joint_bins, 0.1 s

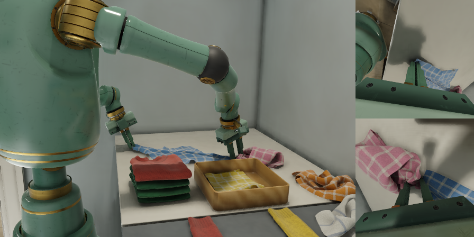R joints 77 29 -106 66 84 -57 -19, 591 -219 823, 30 1 -95, -95 10 -30, 27. L joints 3 21 -38 122 43 -102 -30, 334 97 823, 32 -21 -92, 90 -24 36, 2. Torso joints 380. Base. Camera -233 -977 1222, 58 78 -24, 81 -59 1

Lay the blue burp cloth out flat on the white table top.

128 129 128 130 127 128 130 61 128 128 128 128 128 128 128 0 128 128 128 128
